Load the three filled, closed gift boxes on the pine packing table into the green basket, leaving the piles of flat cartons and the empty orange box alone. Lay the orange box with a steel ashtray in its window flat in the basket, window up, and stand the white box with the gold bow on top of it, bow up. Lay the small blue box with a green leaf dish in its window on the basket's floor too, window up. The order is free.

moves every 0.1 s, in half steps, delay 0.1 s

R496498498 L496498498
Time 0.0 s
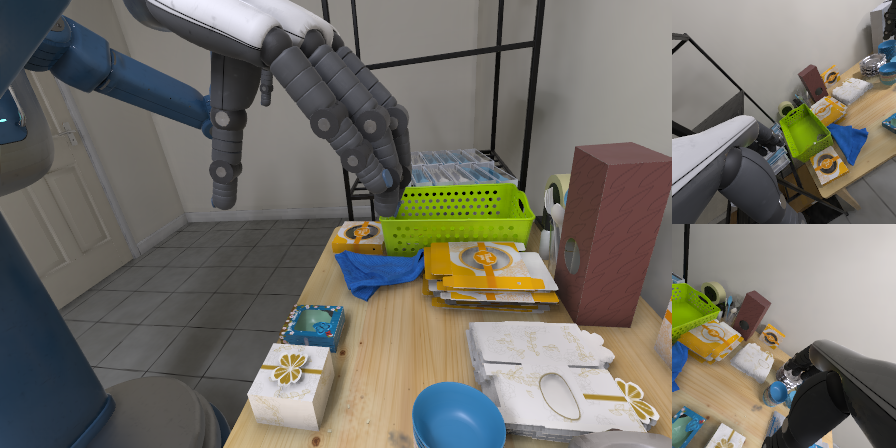C524 R489522325500600500597500477136t521485675i530648677m506649678r482650673l460647646e391529275 L478507460500600500403500523136t521515675i530352677m506351678r482350673l460353646e400519536

R494500487 L497508492t500497501i500503501m500504500r500504500l500503501e497494507
R485502469 L496524483500498500500t500495502m500502500e490484517
R478508440 L495548469500496500500t500483504i500508503m500505501l500502501e485496513
R469512417 L493570456499494498500t500499500i500501500m500501500l500499500
R466516399 L494590446499494498500m500501500l501503502
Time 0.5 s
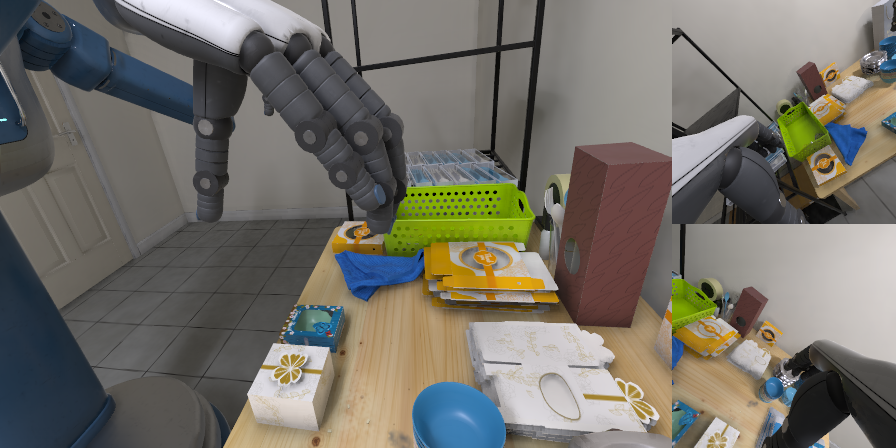C524 R486523318500600499597500477136t521485675i530648677m506649678r482650673l460647646e388530271 L477514456499600500402499521128t521505678i530357679m506355678r482354673l460355647e398517539

R464518396 L495598445499494498500t500508498l500501500
R466518402 L500602448499494498500
R470518416 L507604451499494498500
R476514434 L509594457498490497500
R484508453 L510576466498482497500l500499500
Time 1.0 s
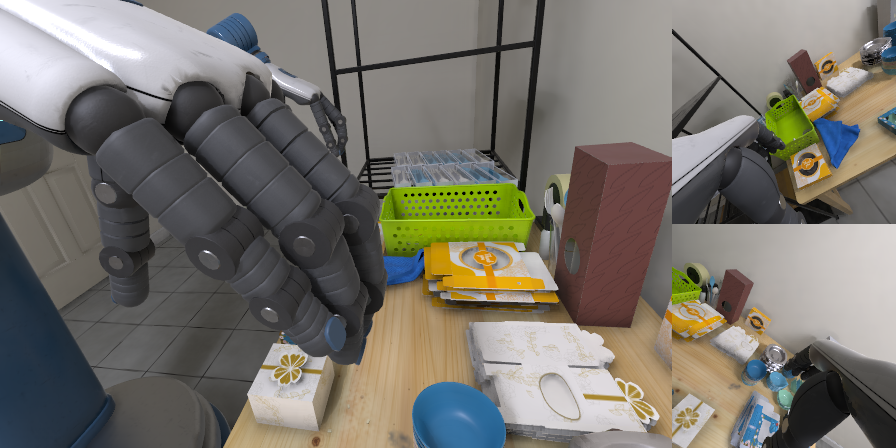C524 R479528294500600500597500477136t521485675i530648677m506649678r482650673l460647646e371532257 L478540443500600499401500515133t521512676i530360679m506355678r482354673l460356647e393529532

R489504474 L509554479497472495500
L508540487495466496500
L507530493495464496500
R497498500 L511526495495462496500
L511524495497462495500
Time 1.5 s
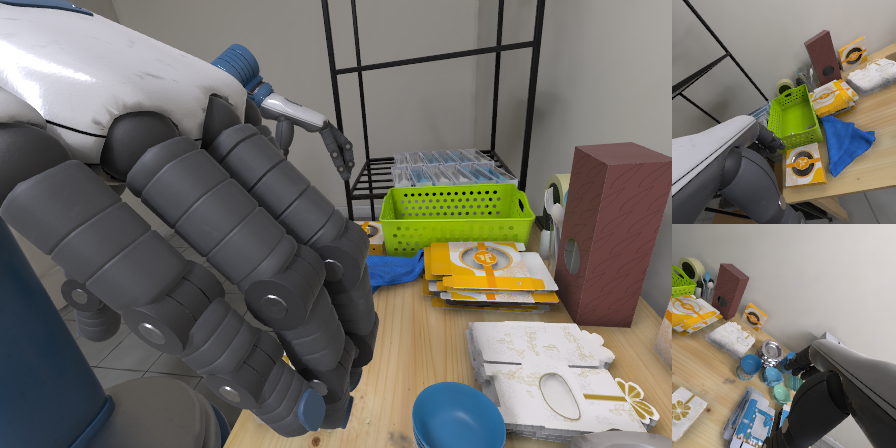C524 R477529290500600500597500477136t521485675i530648677m506649678r482650673l460647646e367532254 L481552439503600496401502489133t521512676i530360679m506355678r482354673l460355647e391541522

L512524496497462495500
L515520497498462497500
L516518499496462498500
L516514499496462498500
L517516500496462498500e511532439
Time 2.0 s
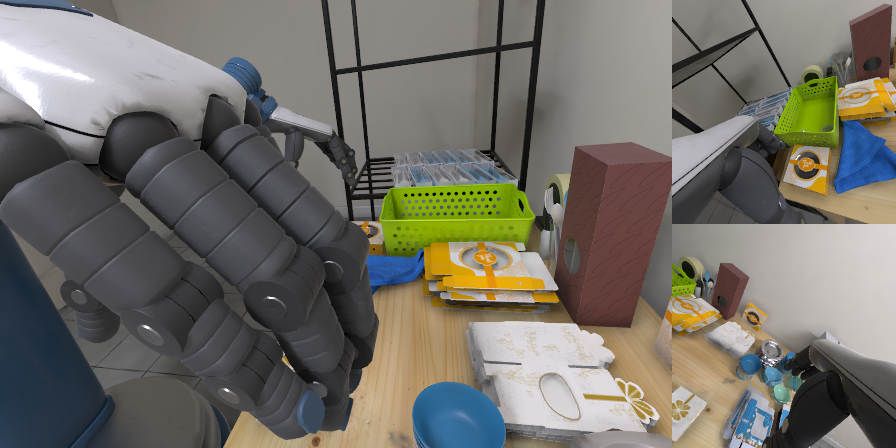C524 R477529289500600500597500477136t521485675i530648677m506649678r482650673l460647646e367532254 L486558438507599493410504457133t521512676i530360679m506355678r482354673l460355647e391549510

L523518501498462497500e511534432
L528522502498460497500e512528433
L531522503497460495500e515520441
L529524504497462495500
L528528505496462498500
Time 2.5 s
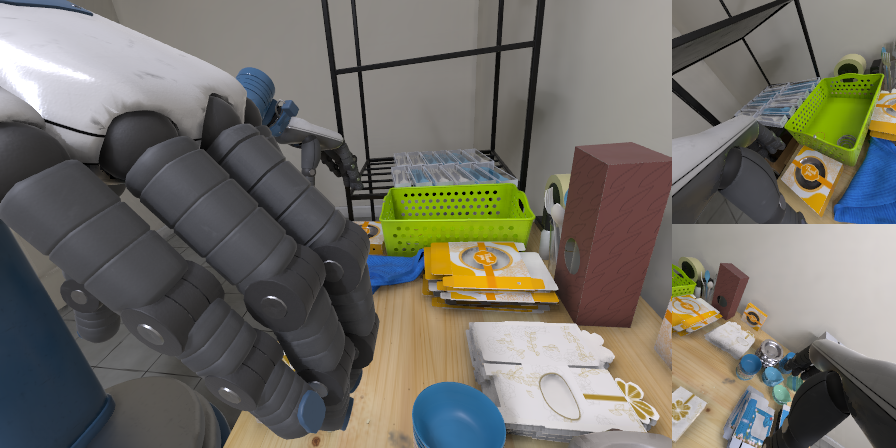C524 R477529289500600500597500477136t521485675i530648677m506649678r482650673l460647646e367532254 L493563438513599492429503429133t521512676i530360679m506355678r482354673l460355647e393556496

L529530504496462498500
L529534504496462498500
L530538501497462495500
L526538502497466495500
L521534502498470497500
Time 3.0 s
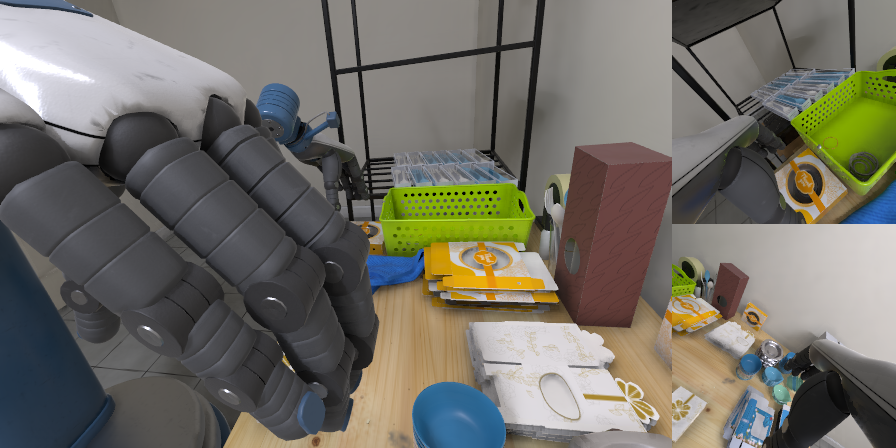C524 R477529289500600500597500477136t521485675i530648677m506649678r482650673l460647646e367532254 L501572439517598492456501410133t521512676i530360679m506355678r482354673l460355647e395560482

L515526504499478498500
L511518502499484498500e509500479
L506510501500490497500e508498490
L500504500
L498500501500500500500
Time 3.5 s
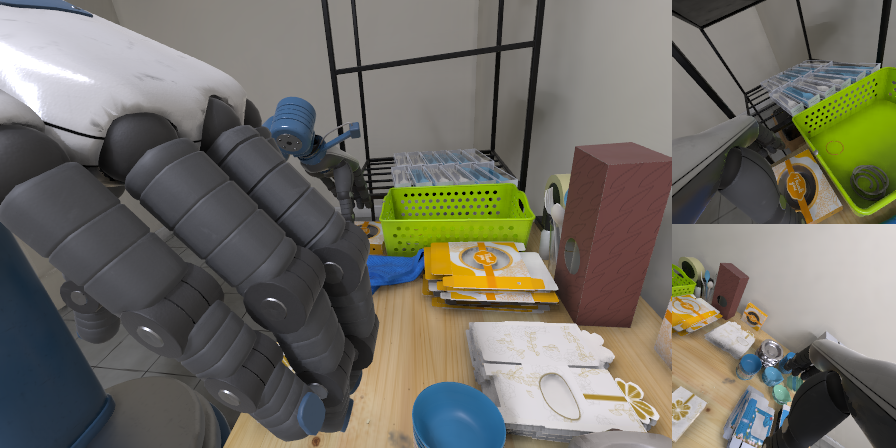C524 R477529289500600500597500477136t521485675i530648677m506649678r482650673l460647646e367532254 L504578439520598494471500404133t521512676i530360679m506355678r482354673l460355647e397561475

hold
hold
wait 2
R497496502
R497494502 L497496502
hold
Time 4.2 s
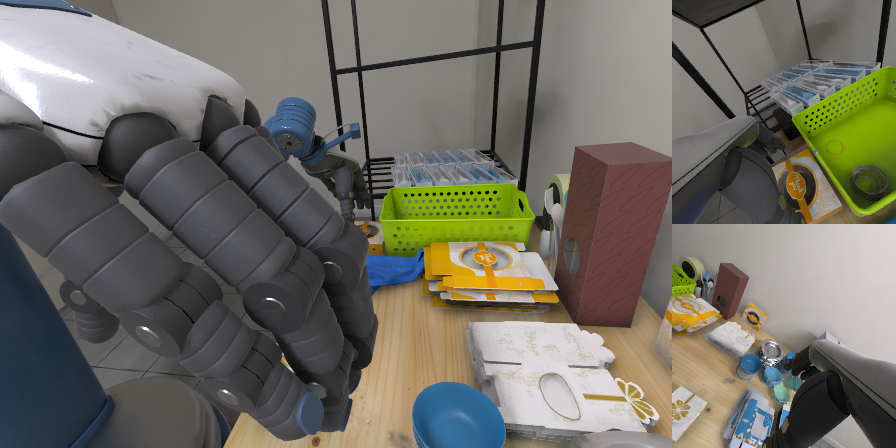C524 R477529289500600500597500477136t521485675i530648677m506649678r482650673l460647646e367532254 L504578439520598494470500405133t521512676i530360679m506355678r482354673l460355647e397561475

hold
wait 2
R498494501 L498500501
R498486501e502486499 Le498490497
R498476501e502476499 Le495482496
R497468500e500468500 Le490472497
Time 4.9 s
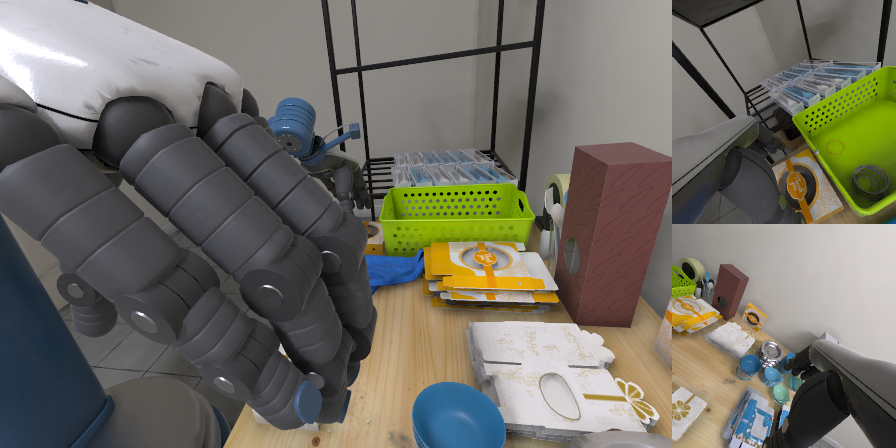C524 R477527289500600500597500477136t521485675i530648677m506649678r482650673l460647646e367531253 L504578440520598494470500405133t521512676i530360679m506355678r482354673l460355647e396561475

R496464501e501468502 Le490470497
R497460502e502462503 Le489466498
R498458501e504458502 Le488464496
R498456501e504458502 Le488464496
R498456501e504458502 Le489464495
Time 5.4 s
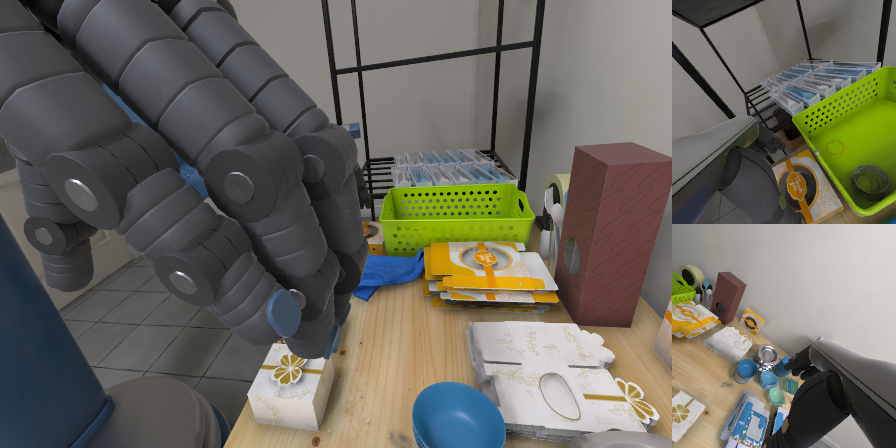C524 R477518289500600500597500477136t521485675i530648677m506649678r482650673l460647646e367522253 L504578440519598494470500405133t521512676i530360679m506355678r482354673l460355647e393554475

R497458502e504462502 Le492466496
R498462501e502464503 Le492468496
R498470501e502472503 Le495474496
R498476501e504478502 L497496500e498480497
R497486502e504486502 Le500488497
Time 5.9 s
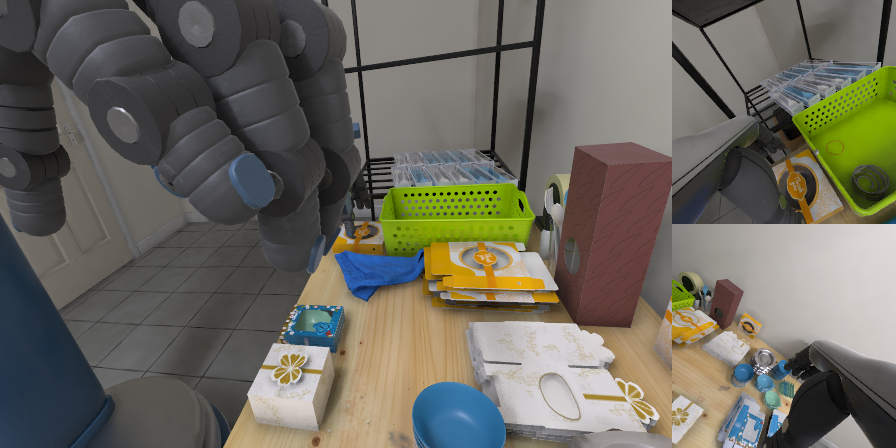C524 R477509289500600500597500477136t521485675i530648677m506649678r482650673l460647646e367513253 L504578440519598494470500405133t521512676i530360679m506355678r482354673l460355647e390546475

L498496501
R498496501
hold
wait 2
L497516500
L497536500
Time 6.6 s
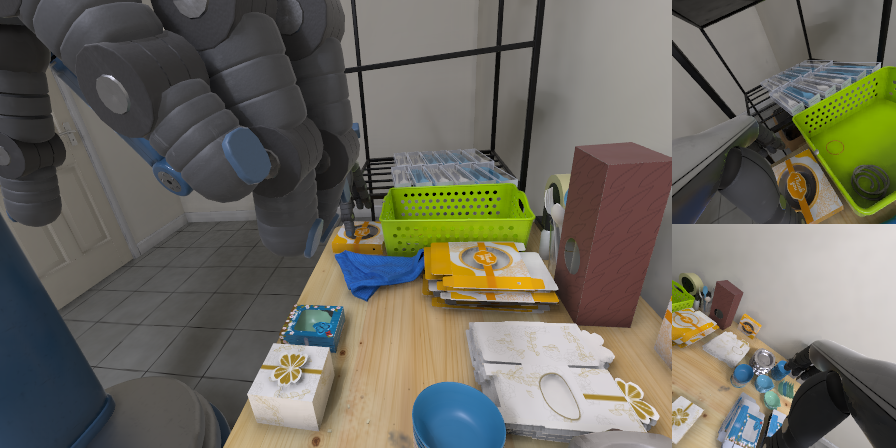C524 R477508289500600500597500477136t521485675i530648677m506649678r482650673l460647646e367511253 L504578440520598494470500405133t521512676i530360679m506355678r482354673l460355647e389544475

L498552497
L500548497
L499540498
L498530501
L498516501
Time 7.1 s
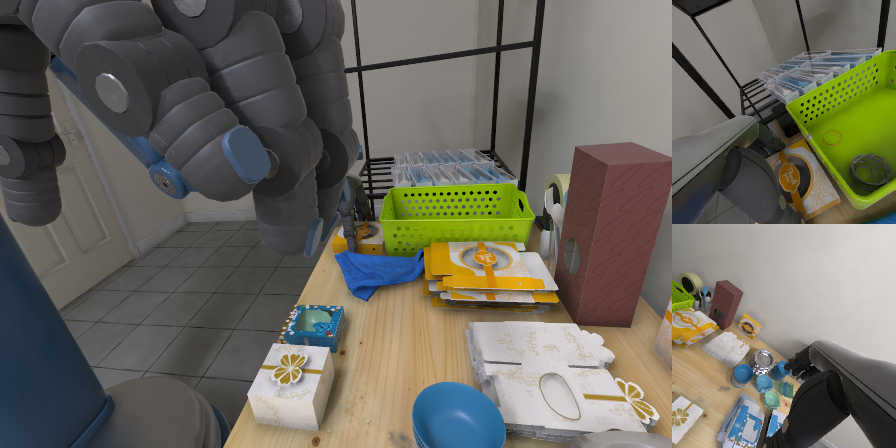C524 R477508289500600500597500477136t521485675i530648677m506649678r482650673l460647646e367511253 L504589439519598494470500405133t521512676i530360679m506355678r482354673l460355647e387546473

hold
hold
Lt500495501i500496499m500503500r500504500
Lt500494501i500498499m500505500r500505500l500501501
Lr500505500
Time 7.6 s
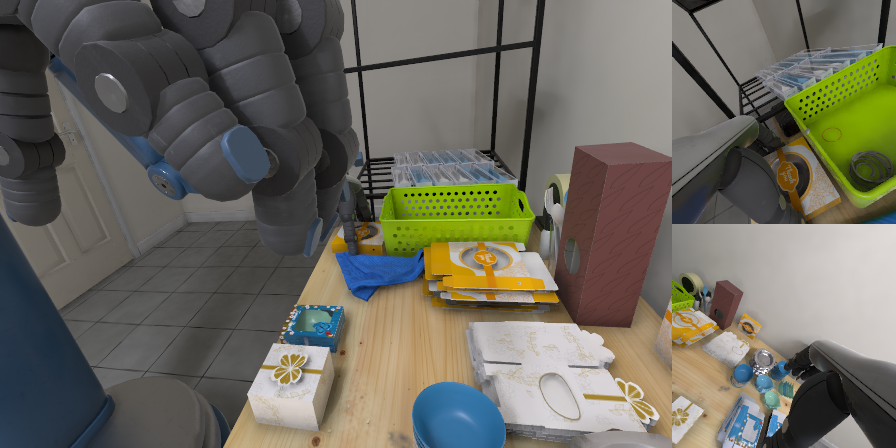C524 R477508289500600500597500477136t521485675i530648677m506649678r482650673l460647646e367511253 L504591439520598494470500405131t521510677i530358679m506356678r482356673l460355647e386546473

Lt500496500i500501499m500505500r500505500
Li500503499m500505500r500505500l500503501
Lt500497500m500505500r500505500l500504502
Lt500496500i500504500m500505500r500505500l500505502
Li500505500m500505500r500505500l500504502
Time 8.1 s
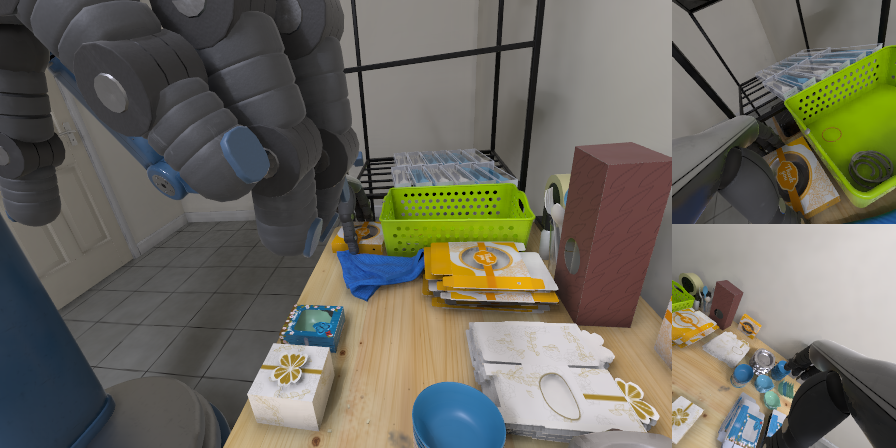C524 R477508289500600500597500477136t521485675i530648677m506649678r482650673l460647646e367511253 L504591439520598494470500405122t522505677i530361678m506363678r482364672l461363651e386546473

Lt500501500i500506500m500505500r500501500l500505502
Lt499501500i500505500m500499500r500499500l500505502
Lt499492501i500502500m500502500r500501500l500501500
Lt500480502i500507501m500504500r500503500
Lt500469502i500512502m500508500r500504501
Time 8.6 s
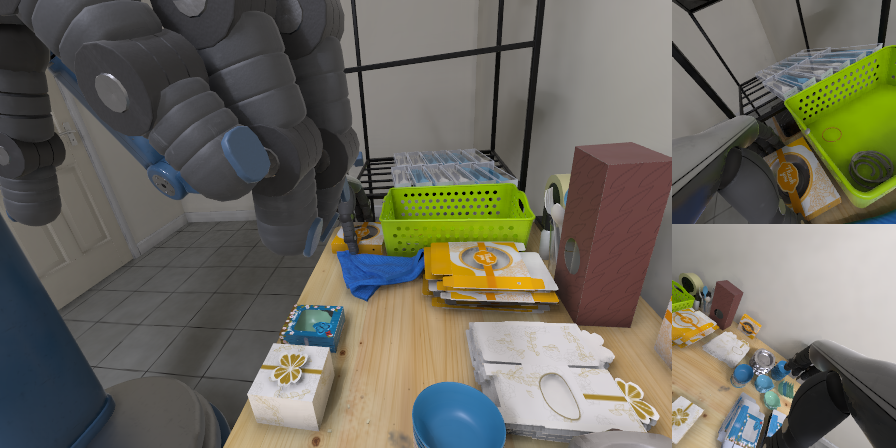C524 R477508289500600500597500477136t521485675i530648677m506649678r482650673l460647646e367511253 L504591439520598494470500405119t522506676i530366678m506365678r482365672l461370654e386546473

Lt500467501i500515501m500508500r500505501l500499500
Li500515501m500508500
L494494502r500503500
L485482506m500508500l500501500e500498510
L479462508e499498516
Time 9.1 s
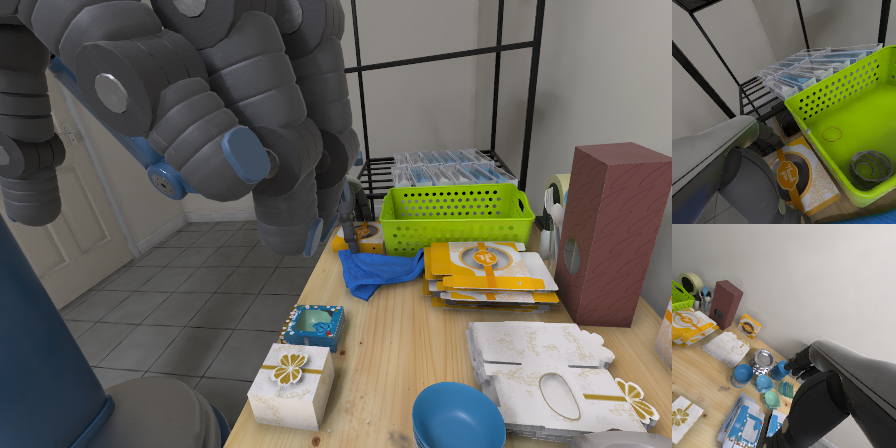C524 R477508289500600500597500477136t521485675i530648677m506649678r482650673l460647646e367511253 L504590439520598494470500404113t523501677i530367678m506367678r482367673l461369654e386546473

L477434509499500498500e501496516
L479412505498500497500e506494513
L486400505497500492500e511492512
L492402503498500490500e513494508
L497414502498500490500e513494505
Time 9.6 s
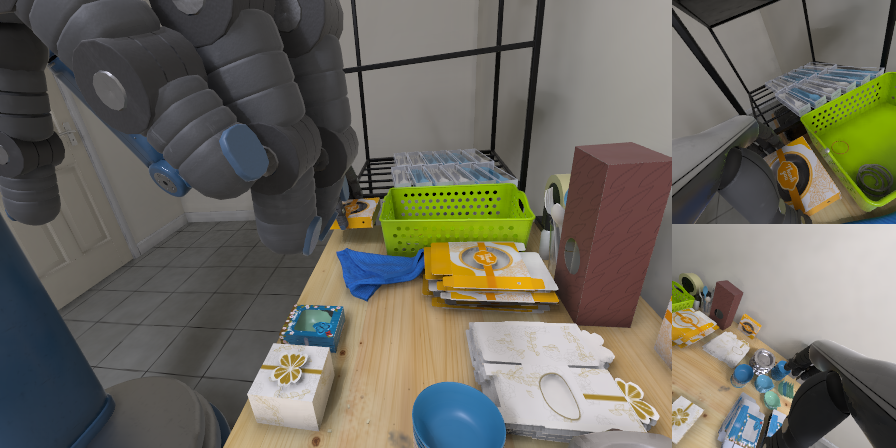C524 R477508289500600500597500477136t521485675i530648677m506649678r482650673l460647646e367511253 L499572440524597493470500404113t524501677i530367678m506367678r482368673l461371654e385545477

L498430501499500491500e514494502
L500448503498500494500e513494501
L500468503498500497500e512496499
L500484503499500498500
hold
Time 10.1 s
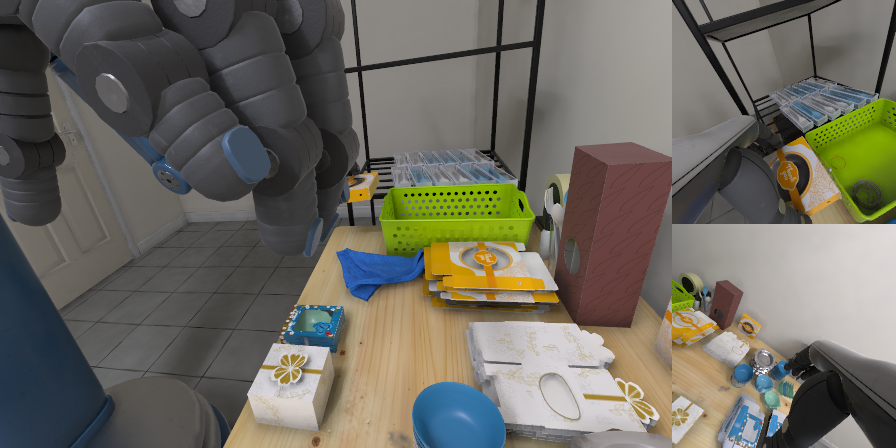C524 R477508289500600500597500477136t521485675i530648677m506649678r482650673l460647646e367511253 L499559440529595491470500405113t524501677i530367678m506367678r482368673l460372654e387544479

hold
hold
L515494497
L536490492501500502500
L565488484501498504500
L586488479t499470500m500508500r500503500l501498499e580470454
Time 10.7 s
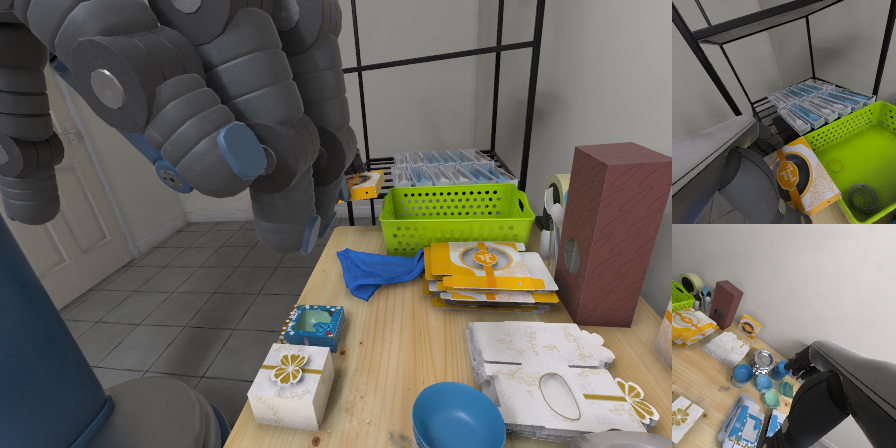C524 R477508290500600500597500477136t521485675i530648677m506649678r482650673l460647646e367511253 L504558440529595492470501404113t524501677i530367678m506367678r482367673l460372654e390543477

L599490474501500504500e588462451
L602492475502500503500e586456449
L605492475e586452445
L605492475501498502500e585448443
L605492475501500502500e584442441
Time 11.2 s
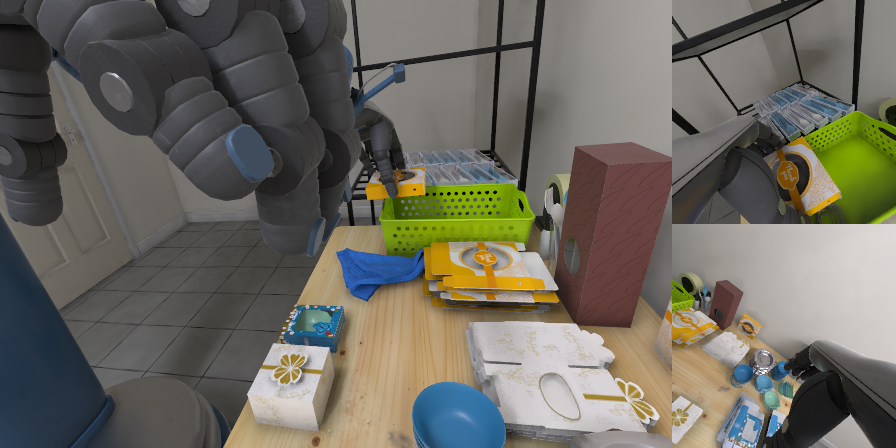C524 R477508289500600500597500477136t521485675i530648677m506649678r482650673l460647646e367511253 L530557434524597493471500404112t524501677i530367678m506367678r482368673l461372654e410534465

L604492474500500503500e581434438
L601492473501500502500e580426437
L597494471501498502500e576422434
L585502475e565426440
L568508482
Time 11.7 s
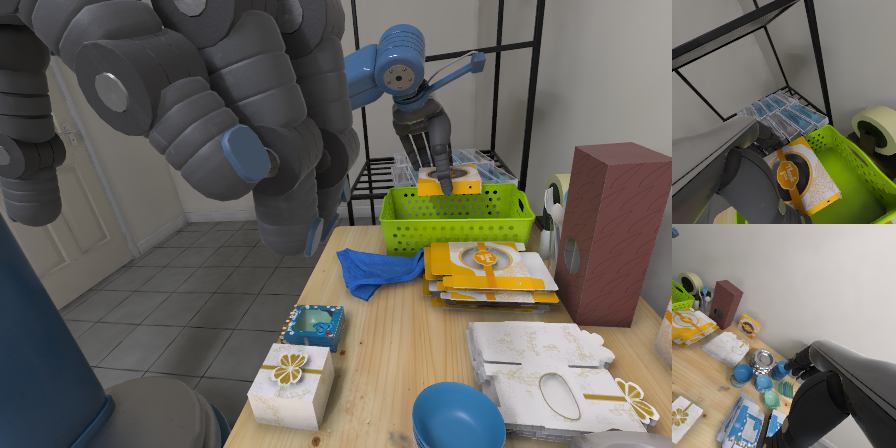C524 R477508289500600500597500477136t521485675i530648677m506649678r482650673l460647646e367511253 L555557427519598494472500404112t524501677i530367678m506367678r482368673l461372654e430517451

L540516491500500497500
L517520496
L503514500
L498506501
hold
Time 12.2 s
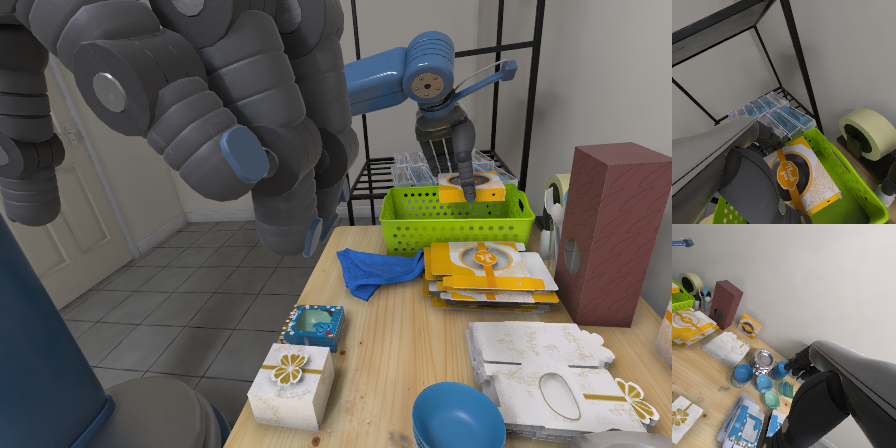C524 R477508289500600500597500477136t521485675i530648677m506649678r482650673l460647646e367511253 L563561425519598494472500404112t524501677i530367678m506367678r482368673l461372654e437508443

hold
L498516501
L498538501
L497562500
L496574498
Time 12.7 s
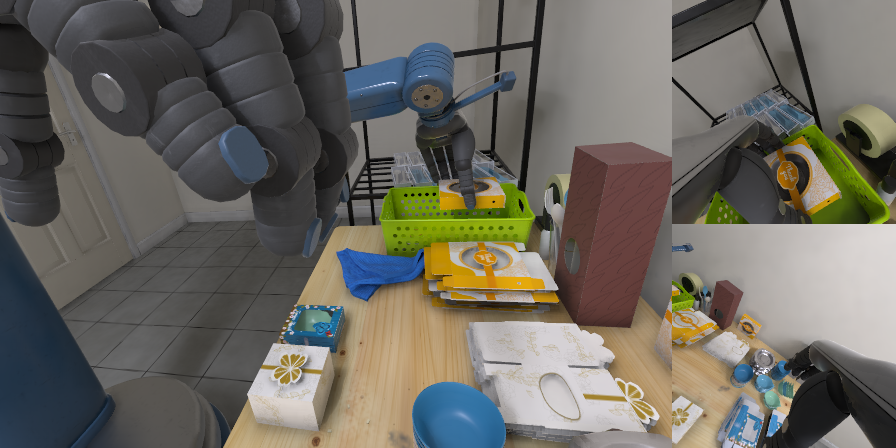C524 R477508289500600500597500477136t521485675i530648677m506649678r482650673l460647646e367511253 L564566425519598494472500404112t524501677i530367678m506367678r482368673l461372654e437509443

L494580499
L496576501
L498562501
L498546501
L497532500
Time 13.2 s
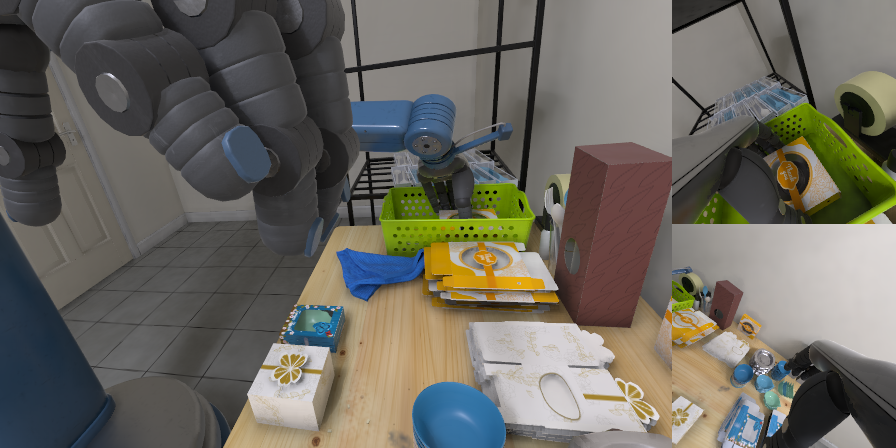C524 R477508289500600500597500477136t521485675i530648677m506649678r482650673l460647646e367511253 L564585424519598494472500404112t524501677i530367678m506367678r482368673l461372654e436509438

L496524501
L497512502
Lt497471501i499515501r500504500l502498499
hold
hold
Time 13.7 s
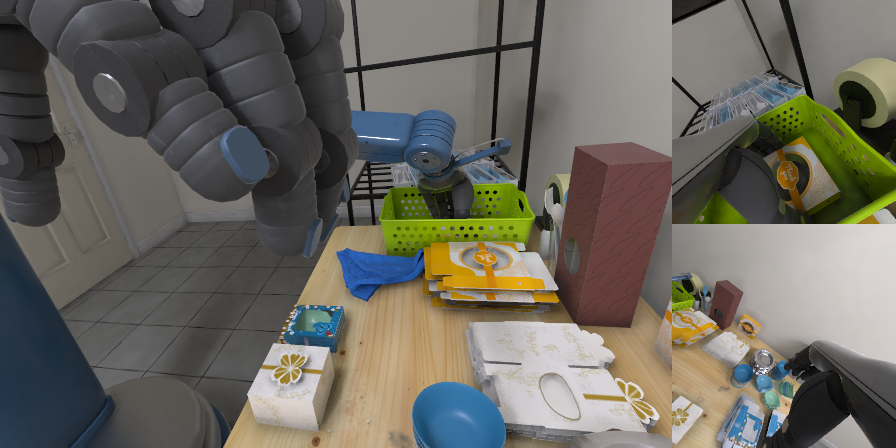C524 R477508289500600500597500477136t521485675i530648677m506649678r482650673l460647646e367511253 L564590424520598494472500404112t524501677i529367678m506367678r482368673l461371654e437508436

hold
hold
hold
L496494501
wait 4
L497500502t499485501i500507501m500504500r500502500l500499500
L497502502t499500500i500501500m500501500r500500501l500499500
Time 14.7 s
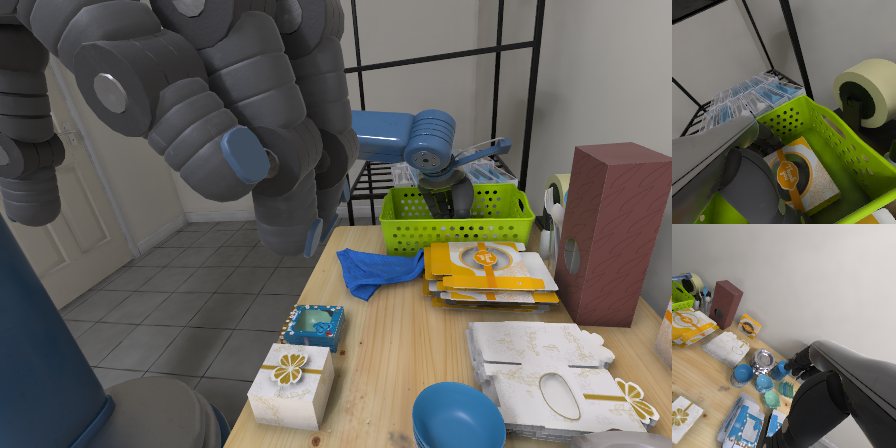C524 R477508289500600500597500477136t521485675i530648677m506649678r482650673l460647646e367511253 L564590424520598494472500404112t523501677i529367678m506367678r482368673l461371654e437508436

Lt500501500i500499500m500499500r500499500
Lr500499500
Lt500499500i500499500m500499500r500499500
Li500499500m500498500r500499500l501499500
Lt500502501i500495500m500494500r500495500l501495498
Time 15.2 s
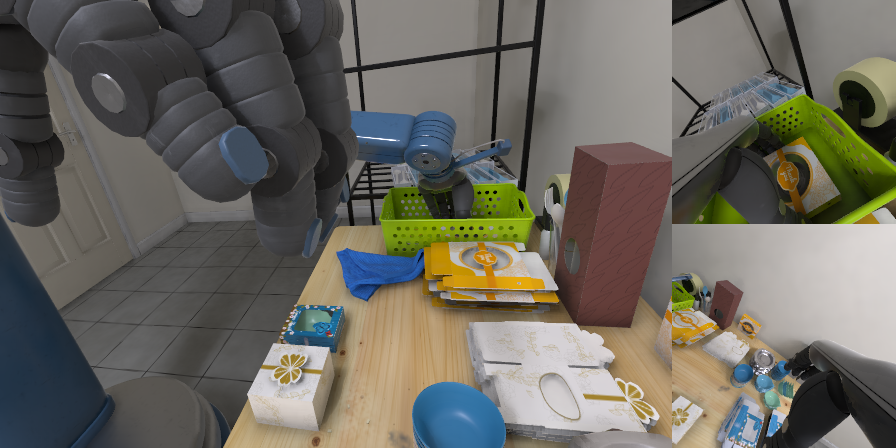C524 R477508289500600500597500477136t521485675i530648677m506649678r482650673l460647646e367511253 L564590424520598495472500404118t524505676i530365678m506366678r482366673l461370654e437507436

Lt499505500i500492500m500488500r500489500l501492497
Lt498507500i500493500m500488500l500485493
L497492502t498508498i500496500m500490500l499489495
L496474501t498508498l499493497
L496448501t498508497
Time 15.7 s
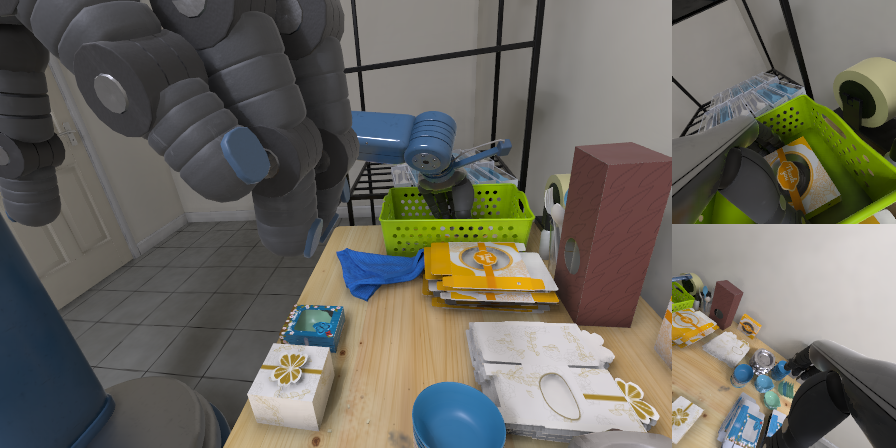C524 R477508289500600500597500477136t521485675i530648677m506649678r482650673l460647646e367511253 L564590424520598495473501404130t522508677i530356678m506356678r482355673l461357648e437507436

L494416502t499508497
L492396503
L495384503t500503499m500499499e512488521
L494386499498502501500t501498501m500503500
L487398495501506502500t502494502m500505500
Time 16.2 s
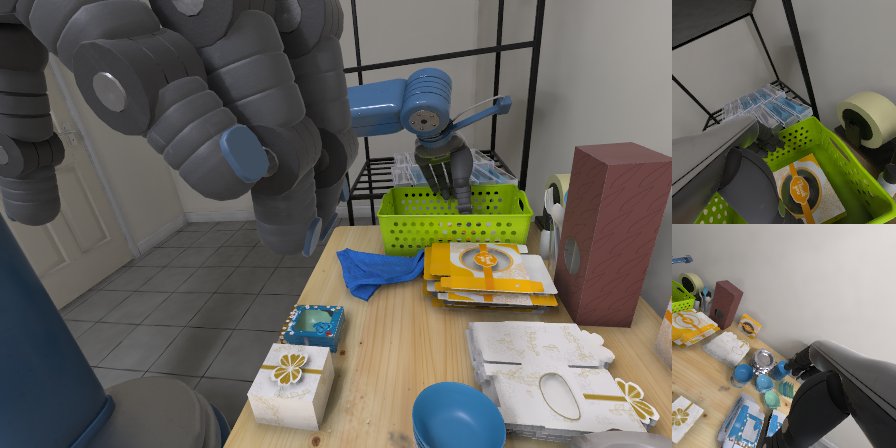C524 R477508289500600500597500477136t521485675i530648677m506649678r482650673l460647646e367511253 L563570424521598495472501404136t520515674i530356678m506351678r482355673l461358649e435511442

L472422481502514503500t501495502
L454458466503526505500t500498501
L441488454503534505500
L433504449506538505500
L430508449505540504500e463540528
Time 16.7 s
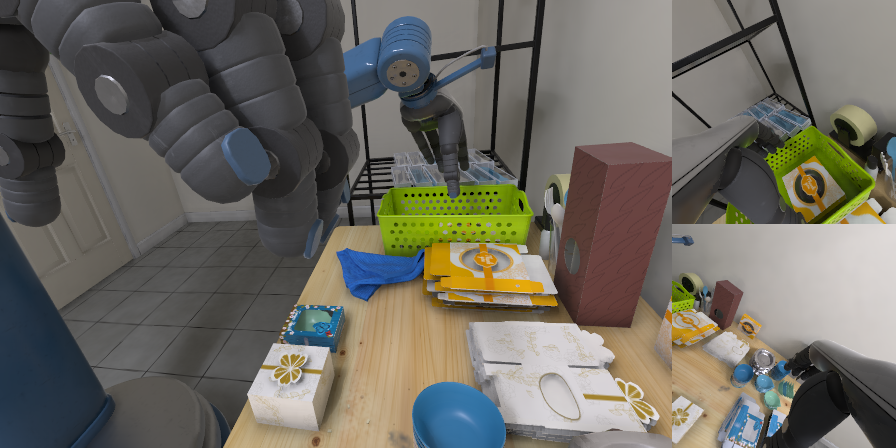C524 R477508289500600500597500477136t521485675i530648677m506649678r482650673l460647646e367511253 L555555417518598494458502409133t521510676i530356678m506356678r482355673l461358649e431516447

L428510446503540505500
L427510448505540507500
L427510448505540507500
L427512451505540507500
L427512451503538505500
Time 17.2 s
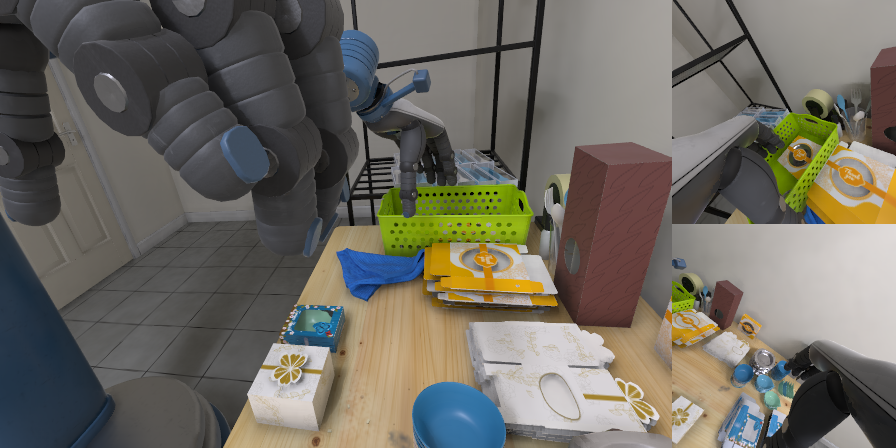C524 R477508289500600500597500477136t521485675i530648677m506649678r482650673l460647646e367511253 L537557404513599495430505429133t521511676i530356678m506356678r482355673l461358649e421527455

L430512449503538505500e476518524
L430510446503540505500
L430510446505540507500
L428510446505540507500
L429508447505540504500
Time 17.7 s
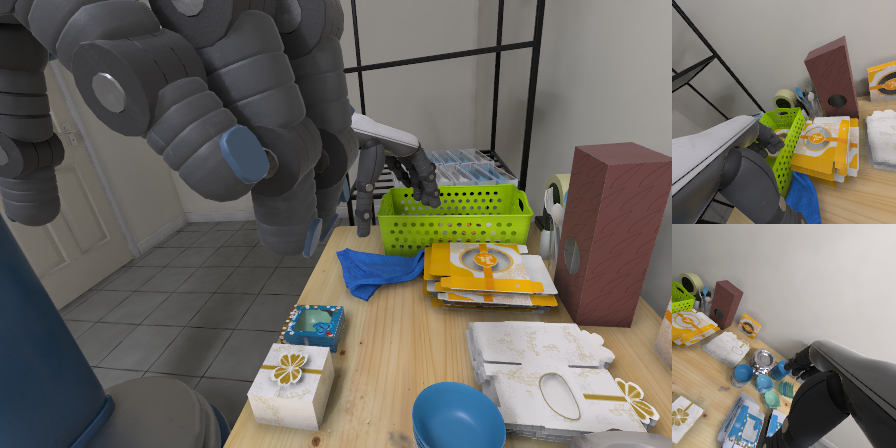C524 R477508289500600500597500477136t521485675i530648677m506649678r482650673l460647646e367511253 L520560391508600496410506456133t521511676i530356678m506356678r482355673l461358649e413532461

L429510447503540505500
L430510446503538505500e492506513
L430512446505538507500
L429512444506540505500
L427514444505540507500
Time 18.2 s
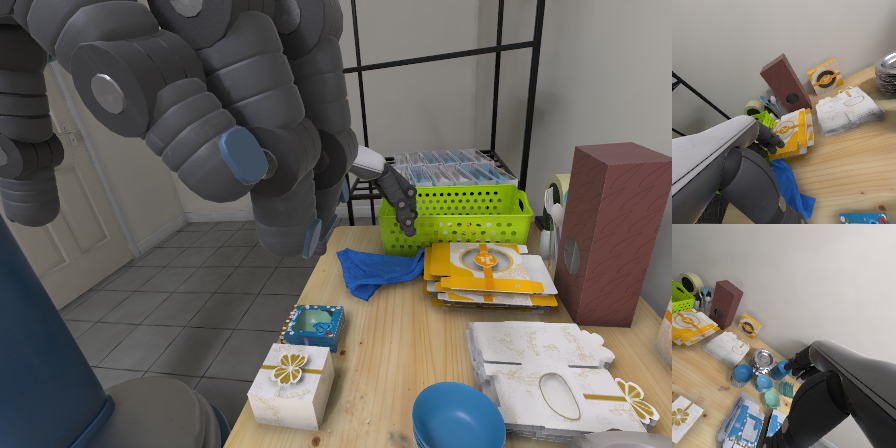C524 R477508289500600500597500477136t521485675i530648677m506649678r482650673l460647646e367511253 L503563377505600500401504489133t521511676i530356678m506356678r482355673l461358649e409535465

L427518444503538505500
L430526449503536505500
L433534454502530503500e490506500
L444542461e485510496
L453546472500506503500e478514489
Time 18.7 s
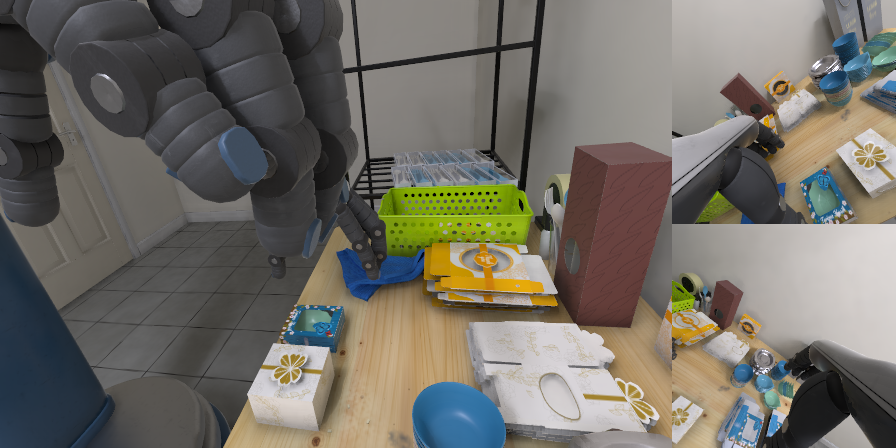C524 R477508289500600500597500477136t521485675i530648677m506649678r482650673l460647646e367511253 L485568363502600504402501520133t521511676i530356678m506356678r482355673l461358649e407537466

L467540481e479514488
L480526489498500501500e487508492
L490514497
hold
hold
